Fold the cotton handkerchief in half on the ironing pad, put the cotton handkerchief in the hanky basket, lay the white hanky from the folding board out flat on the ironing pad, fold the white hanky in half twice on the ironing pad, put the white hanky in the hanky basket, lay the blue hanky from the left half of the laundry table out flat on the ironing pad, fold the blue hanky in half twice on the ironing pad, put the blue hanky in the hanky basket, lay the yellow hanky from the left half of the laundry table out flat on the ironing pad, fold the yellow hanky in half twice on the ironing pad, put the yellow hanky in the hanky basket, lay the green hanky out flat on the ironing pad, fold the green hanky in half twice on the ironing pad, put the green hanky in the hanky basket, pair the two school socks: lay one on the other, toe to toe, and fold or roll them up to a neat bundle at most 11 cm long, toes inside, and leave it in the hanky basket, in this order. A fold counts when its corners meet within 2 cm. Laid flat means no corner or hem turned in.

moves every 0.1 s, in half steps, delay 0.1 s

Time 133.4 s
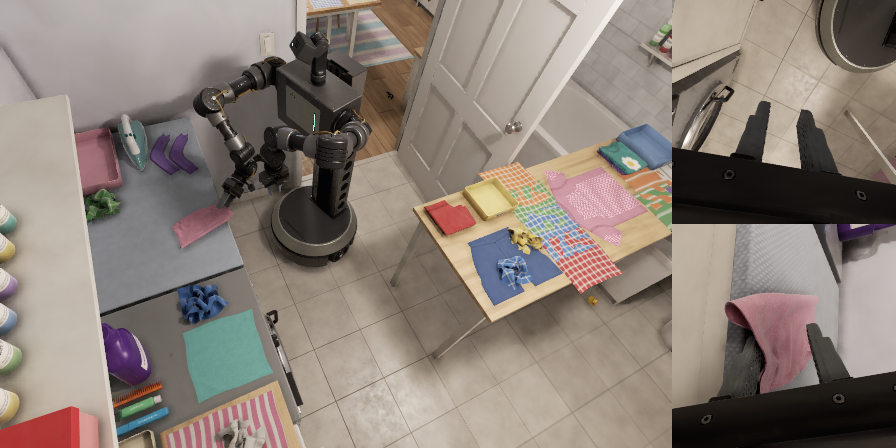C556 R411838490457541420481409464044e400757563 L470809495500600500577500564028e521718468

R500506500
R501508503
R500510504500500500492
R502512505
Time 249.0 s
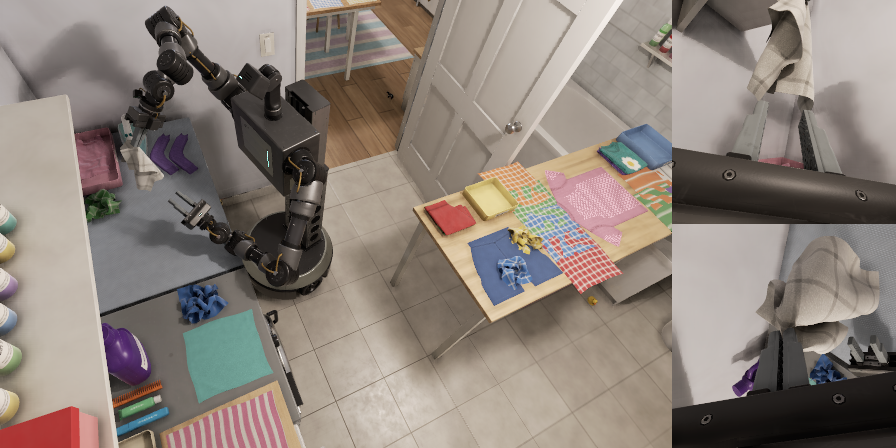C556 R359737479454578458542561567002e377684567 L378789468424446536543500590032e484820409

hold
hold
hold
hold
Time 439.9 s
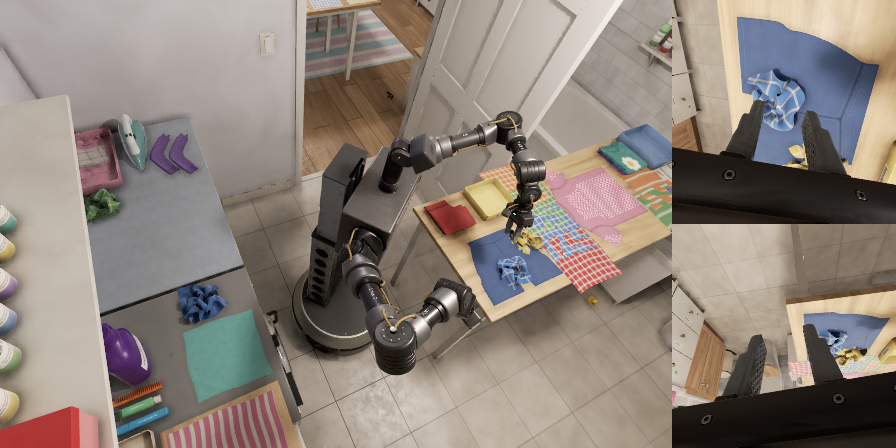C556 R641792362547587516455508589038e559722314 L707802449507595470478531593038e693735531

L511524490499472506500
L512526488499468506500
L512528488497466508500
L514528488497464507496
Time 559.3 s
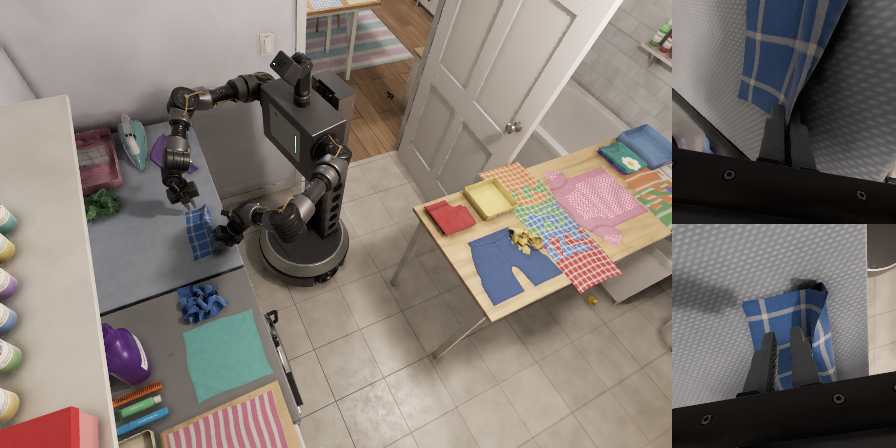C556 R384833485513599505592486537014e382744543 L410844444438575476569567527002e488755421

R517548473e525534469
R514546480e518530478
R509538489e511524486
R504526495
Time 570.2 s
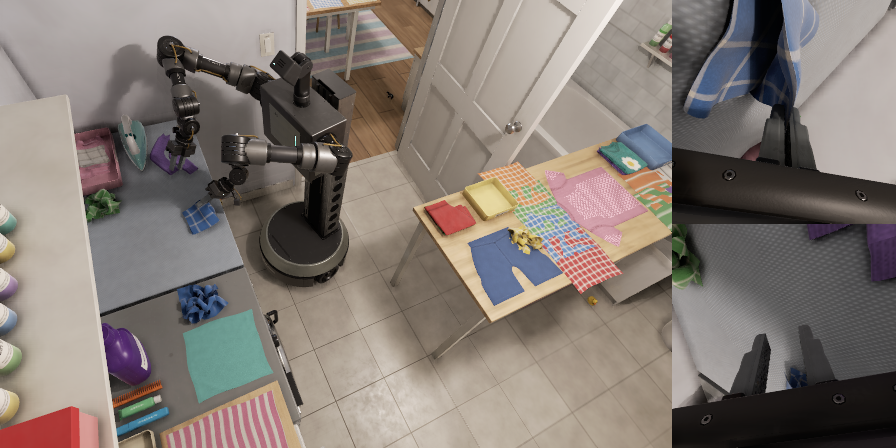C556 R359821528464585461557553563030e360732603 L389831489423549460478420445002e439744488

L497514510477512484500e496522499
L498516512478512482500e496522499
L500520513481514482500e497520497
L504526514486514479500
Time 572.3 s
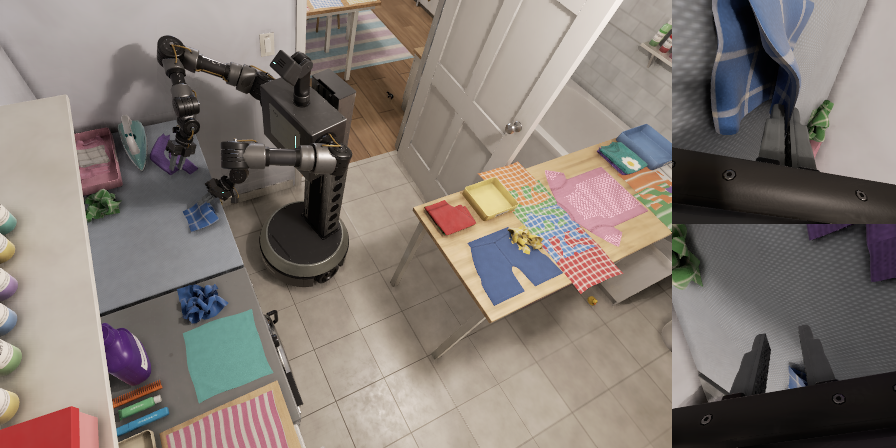C556 R359821528464585461557553563030e360732603 L388835493423550460456413476002e438750487

L480494486502494510500
L485496490502496507500
hold
L500498497
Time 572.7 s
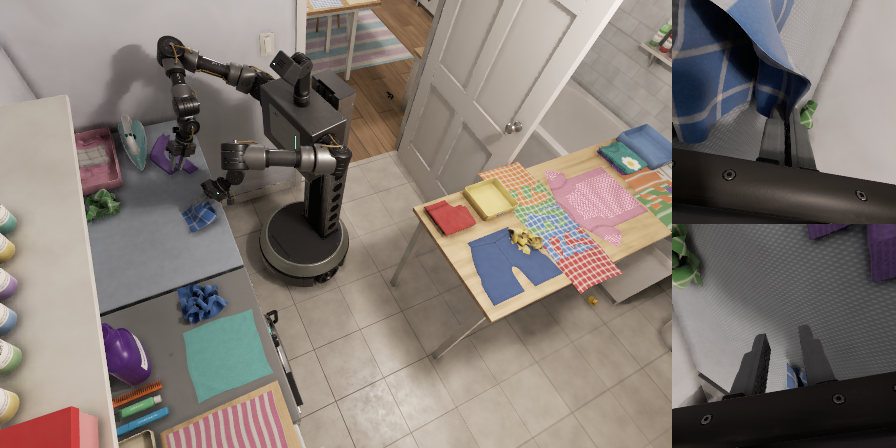C556 R359821528464585461557553563030e360732603 L384833490421544458464410474002e438751486

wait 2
L500500500
hold
L500504500500502500500
L498508499497504500500
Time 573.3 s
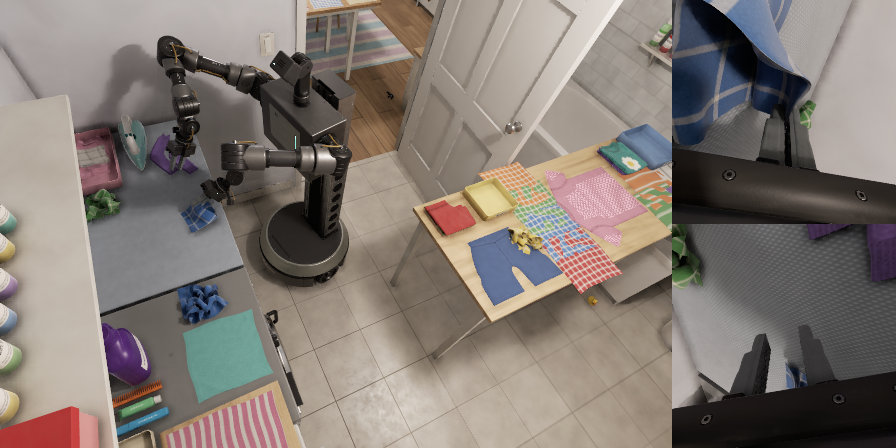C556 R359821528464585461557553563030e360732603 L383832490421544458464410474002e438751486

L502512501495506496500
L509514505495508493500
L519512508496508492500
L525510510499506492500
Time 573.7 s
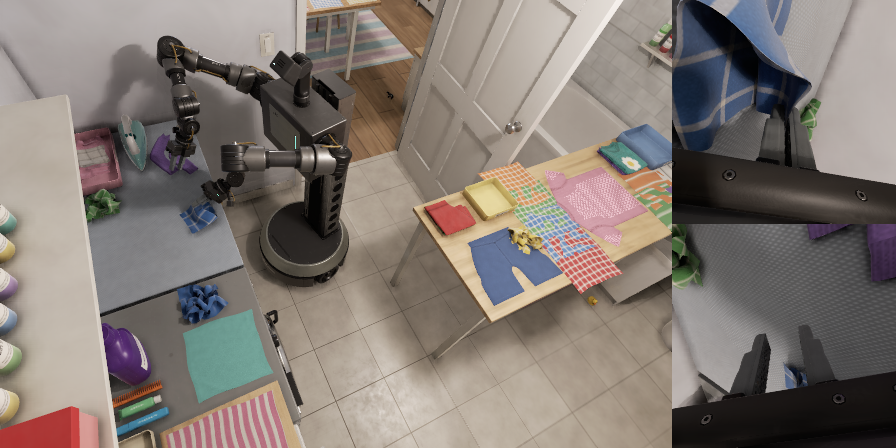C556 R359821528464585461557553563030e360732603 L384835491420545461461411478002e438752485

L527508511500506490500
L526510513504506488500
L523514513506504487500
L520518514507504485500
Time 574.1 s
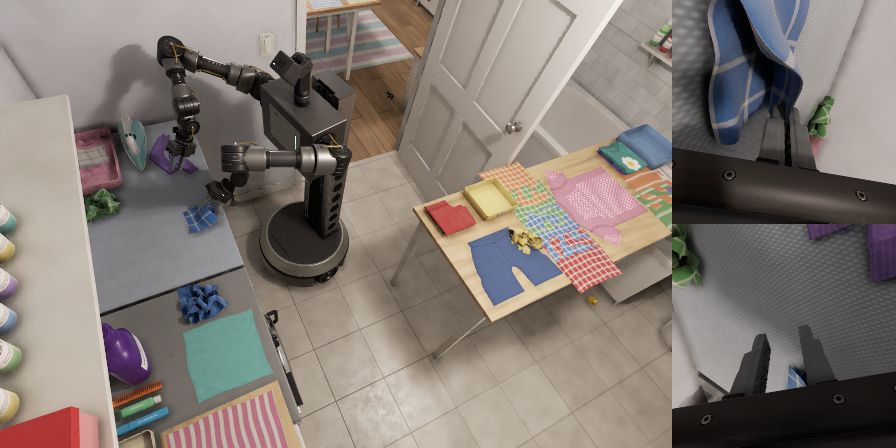C556 R359821528464585461557553563030e360732603 L389837493422550464454414479002e438751484

L517522511508502484500
L509524508510500482500
L502522504507500485500
L497514503504502488500e508508471
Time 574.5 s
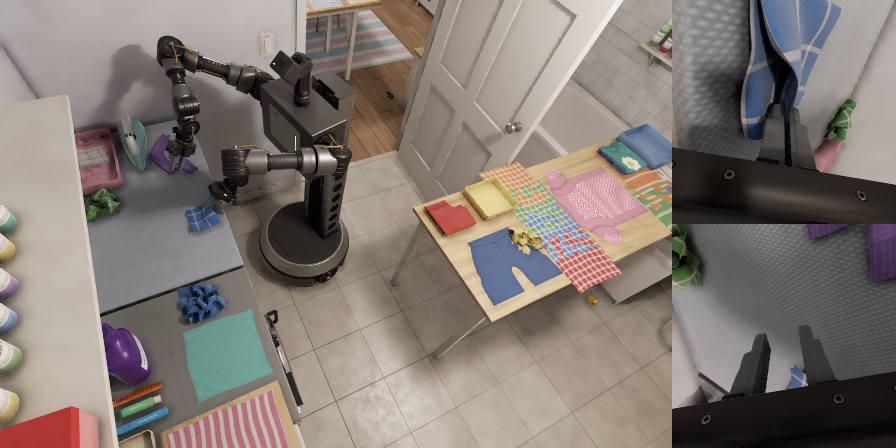C556 R359821528464585461557553563030e360732603 L392841495427561468444421475002e440751479

L499508502503502493500e506510477
Le504506485
hold
hold
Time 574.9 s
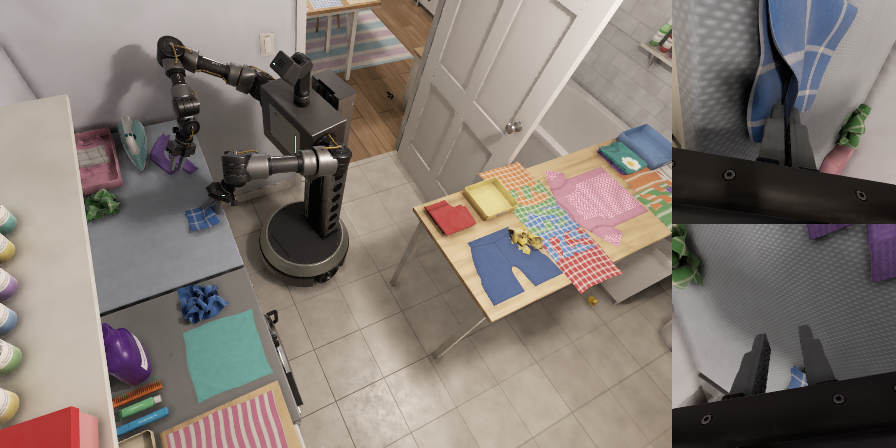C556 R359821528464585461557553563030e360732603 L392843495431566470440425474002e441752474

hold
R502502494497492500500 L501496498502498501500
R506506489494484501504 L501494498502498504500
R509512486493474502500 L501490498502496507500
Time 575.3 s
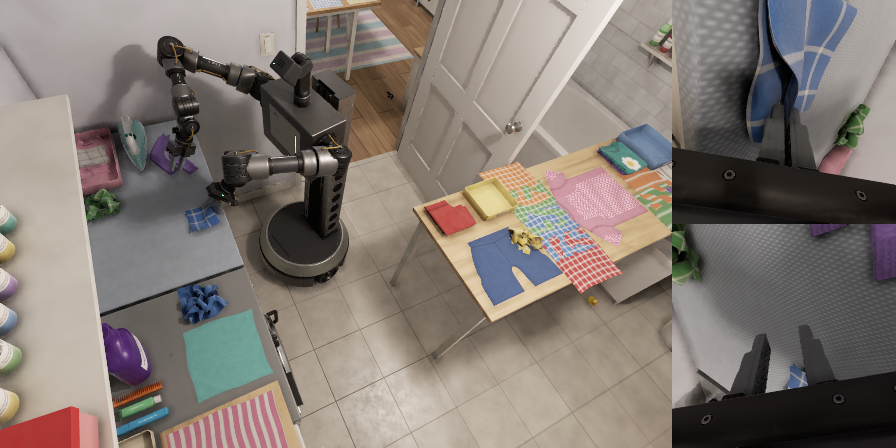C556 R360821527466584458554554565030e359734605 L392843495430565470441424473002e441752474

R510514482492468504500 L501488498502496507500
R511516480491466505500 L501486498502494507500
R511514480489466504504 L501486498503494505500
R511514480489466504500 L503486497505496507500
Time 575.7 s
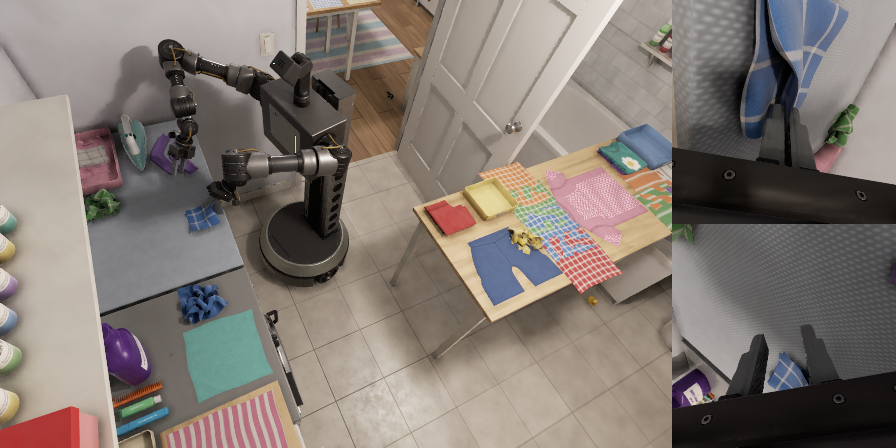C556 R362824524473581448538559571038e357740611 L392840495428562469445422470002e441751475

R511514480489466504500 L501486496504496508500
R514516480489466504500e495538532 L501486496504496508500
R516514480489466504503 L503486497505496507500
R516516480487466503500 L503486497505496507500
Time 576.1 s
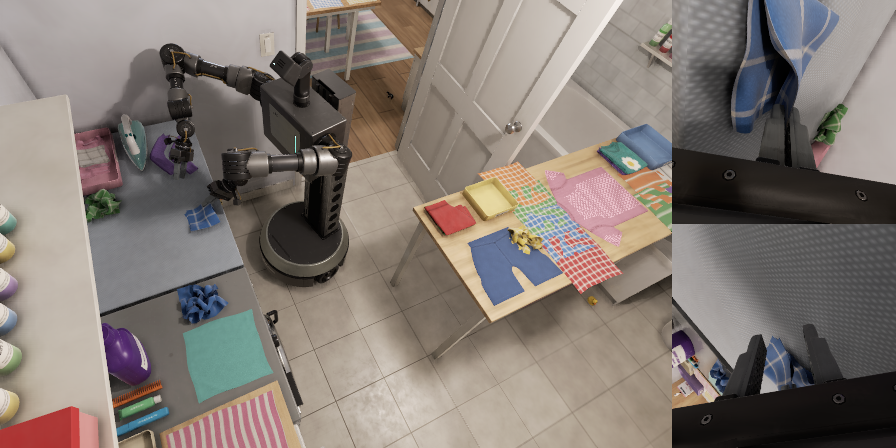C556 R364827520485576437519565574041e356749618 L393837494426560469450420466002e441750475

R519516477486466501500 L504486495505496507500
R519518477484466500500 L502484494505496507500e502486504
R522518476486468499500 L502484494505496507500e501480508
R523518478484468497500 L504486495506496508500e500478513
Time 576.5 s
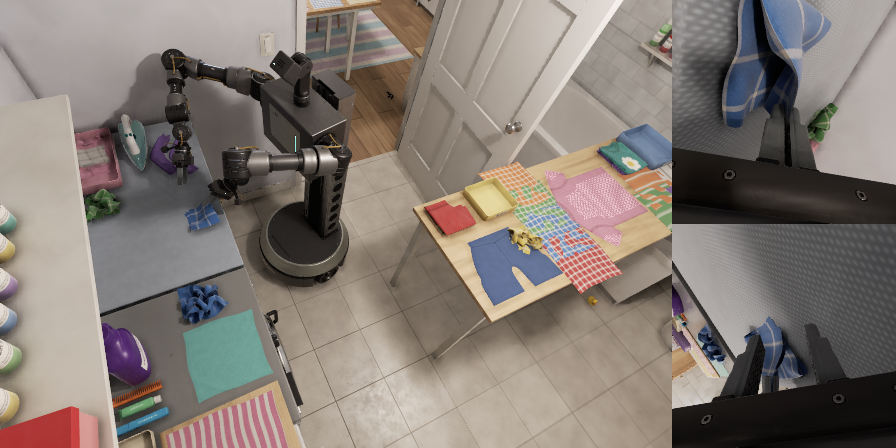C556 R368832514503569428499572569041e355759622 L393834493424557469455419461002e441747476

R523516475484468497500 L504486495506496508500e500480513
R522518479486470499500 L503486497505496507500e501484508
R519514480487474500503 L501488496505496504500e502488504
R514512486490480500500 L501492496503498503500
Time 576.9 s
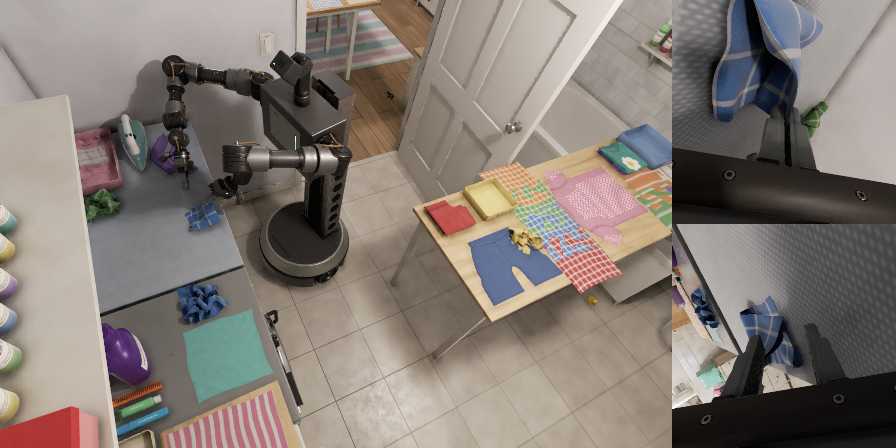C556 R372835510518562424487578561041e354764621 L394832492423555469460419457002e441744478

R510508490493486499500 L503494497502498504500
R507504495
hold
L500498500
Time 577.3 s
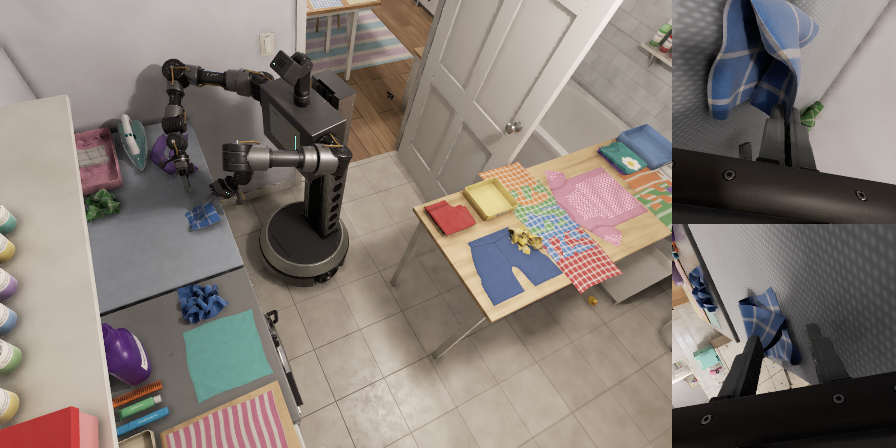C556 R374836508524559423482581556044e354767619 L394831492422554469462419455002e441743478

hold
hold
hold
hold
R505496497501504493500 L500500500
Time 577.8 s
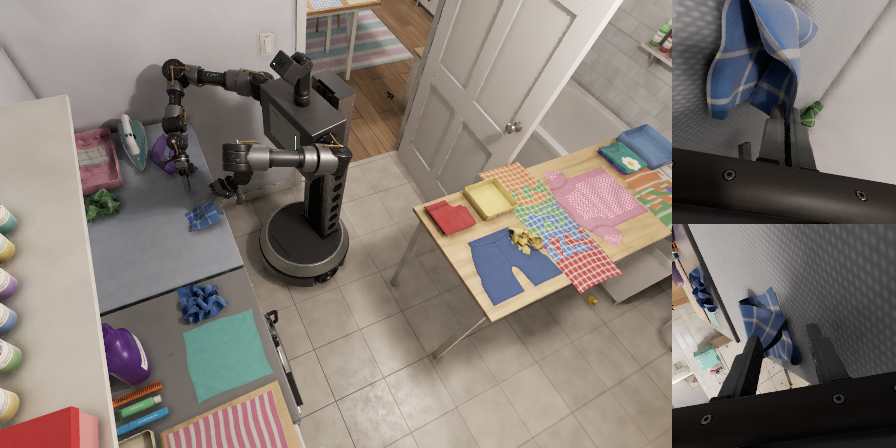C556 R374836508524559423482581556044e354767619 L394830492422554469462419455002e441743478

R509492492504508485505
R514488486508512478500
R517484483509514474500
R518484481507516472500
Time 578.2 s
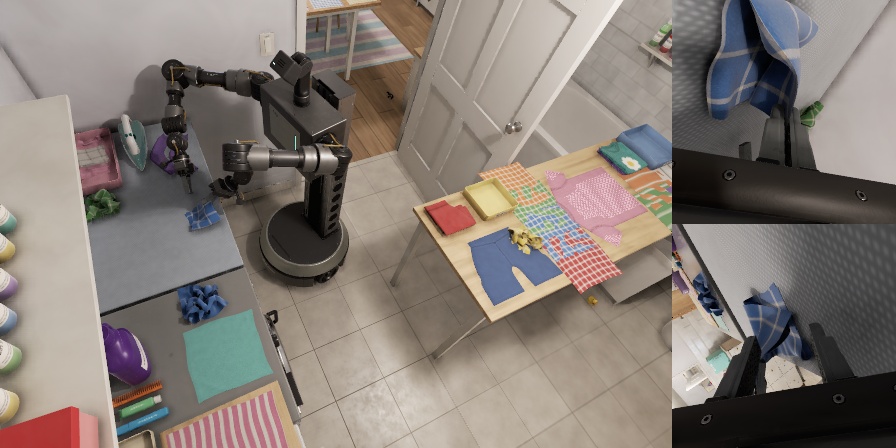C556 R376834506526558423495580559049e354767618 L394830492422554469462419455002e441743478

R519484480508516471500
R519484480508516471500
R518486478508516471507e498496480
R521492474507516472500
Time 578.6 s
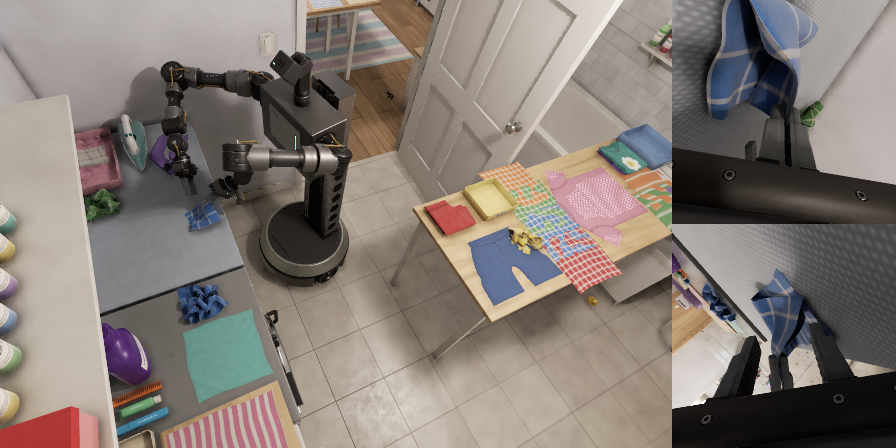C556 R380831502529557423519575563055e354767614 L394830492422554469462419455002e441743478

R525498466507514475500
R526508462506512479500
R526518459505508484500
R523520462504506485500
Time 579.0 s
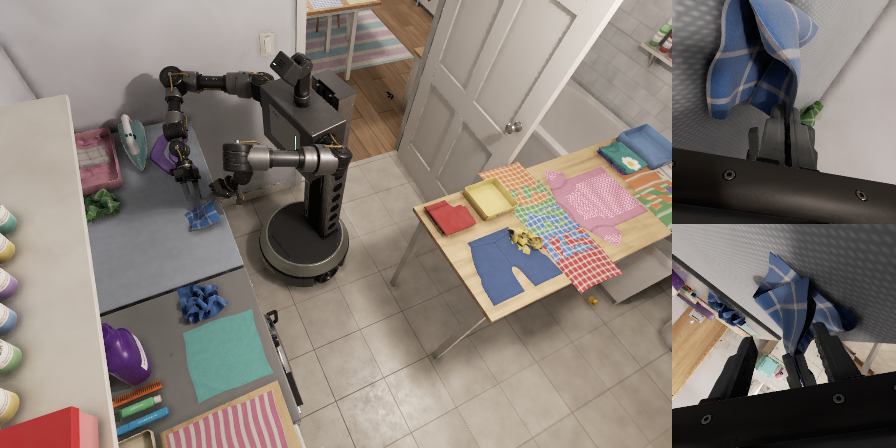C556 R385832494532556423538567564056e354770605 L394830492422554469462419455002e442743478

R521518465503504487500
R516514474502504491500
R510510482501504496500
R505504491
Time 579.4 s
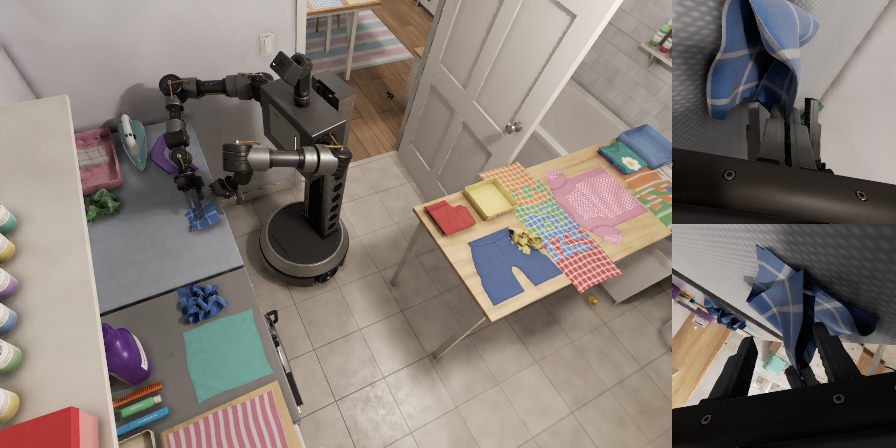C556 R388835489534555423544563564056e354773600 L394830492422554469462419455002e442743478

hold
hold
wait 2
R502498504
R505496509
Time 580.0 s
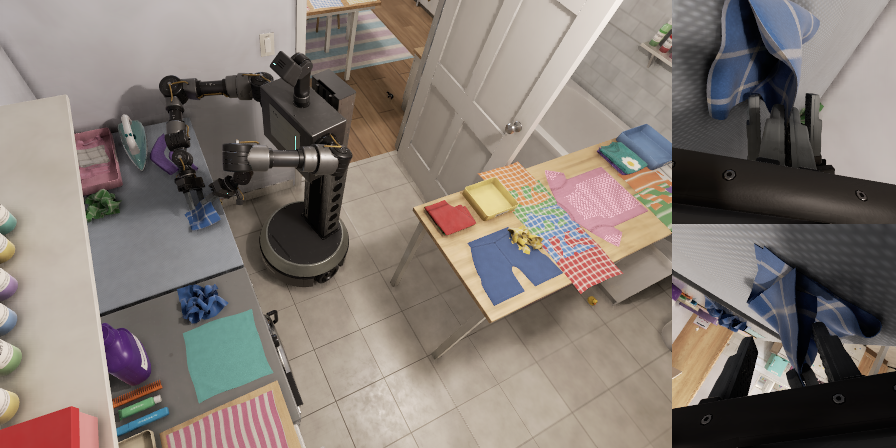C556 R389835488533554423545563564056e354774599 L394830492422554469462419455002e442743478

R508494512
R511496512
R513500500e500492497
R514504489e501494483
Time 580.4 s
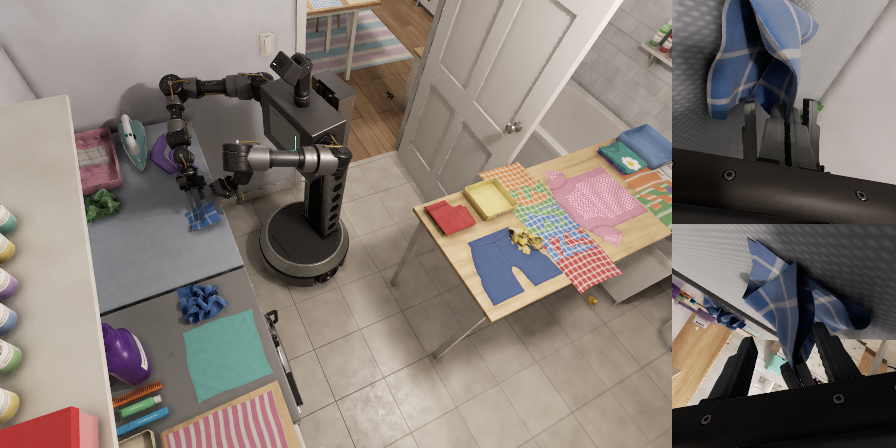C556 R390835490533554423545563564056e354773600 L394830492422554469462419455002e442743478

R511504483e503504477
R511506483e502506481
R507504488e503506484
R503504493
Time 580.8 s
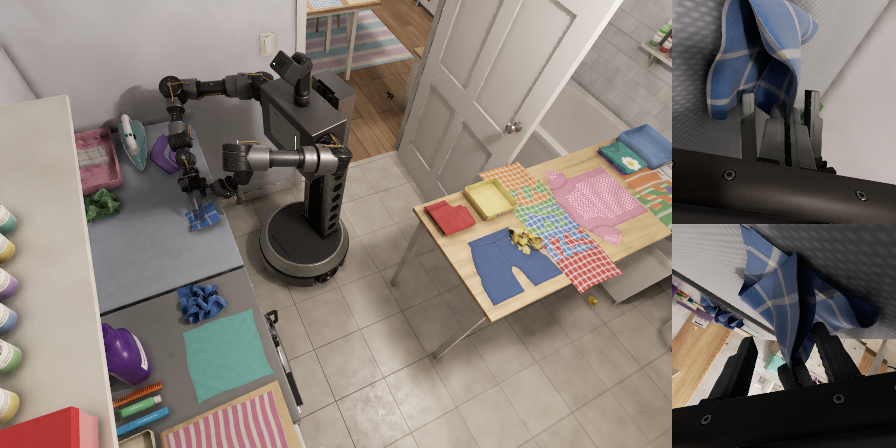C556 R393835487533554423545563564056e354773597 L394830492422554469462419455002e442743478

R501500496
hold
hold
hold
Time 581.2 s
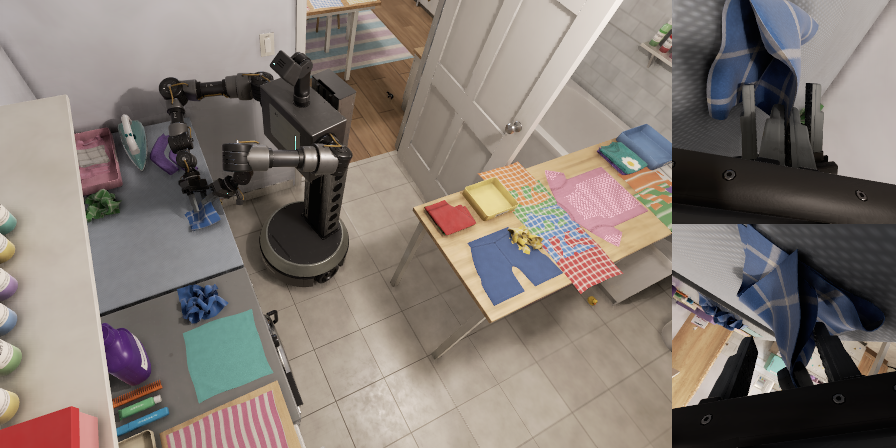C556 R393836486533554423545563564056e355774596 L394830492422554469462419455002e442743478

R498500499500498500495
R496502499499498502500
R491504498498496506495
R490508500497494507495
R488506498494490513500
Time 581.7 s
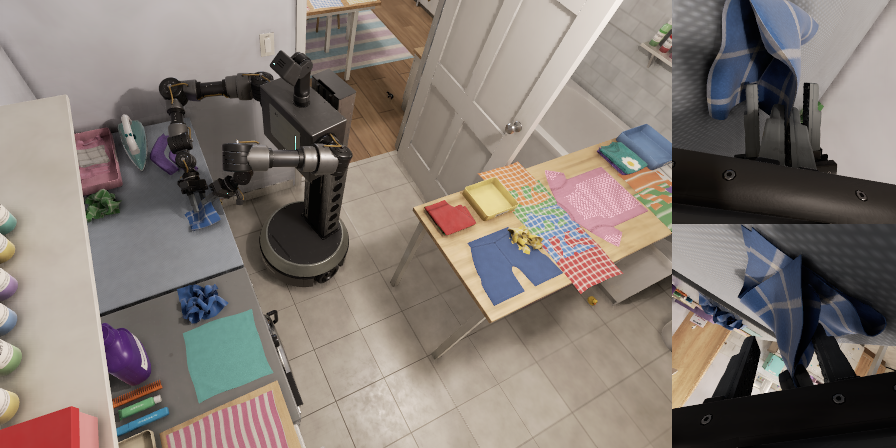C556 R392837486533554423543564564051e355774596 L394830492422554469462419455002e442743478

R487506500493488518500
R486504499492486519495
R487504497490486518500
R485502496490488518495
